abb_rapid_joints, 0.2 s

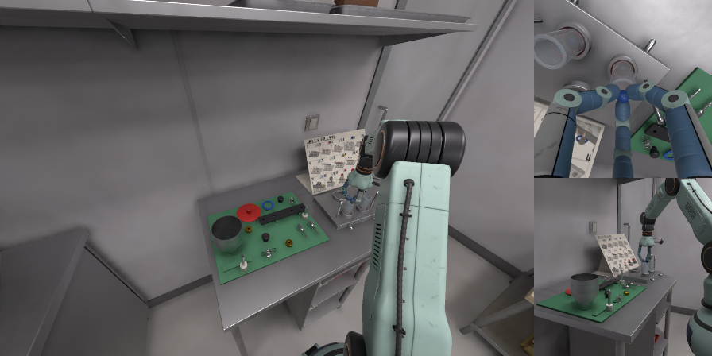R joints 50 32 83 7 60 -135, 356 -431 127, 0 0 -100, 14 99 0, 9, tips 0 -13 144, 10 6 144, -11 6 144. Torso joints 280. Base. Camera 48 167 665, 70 -39 -60, -49 -87 0
MoveAbsJ [50.1,32.5,82.8,6.7,60.1,-135.2], vmax, fine, tool0;
g_MoveTo 8.9;
Set_thumb [0.0,-12.6,144.4];
Set_index [10.5,6.2,144.0];
Set_middle [-11.1,5.9,144.1];
Set_torso [280.0];
Set_base [0.0,0.0,0.0];

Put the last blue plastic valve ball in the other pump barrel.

MoveAbsJ [50.1,32.4,82.9,6.7,60.0,-135.2], vmax, fine, tool0;
g_MoveTo 14.2;
Set_thumb [0.0,6.4,133.4];
Set_index [-12.6,-7.8,127.0];
Set_middle [12.9,-8.1,127.1];
Set_base [-0.1,-0.1,0.0];
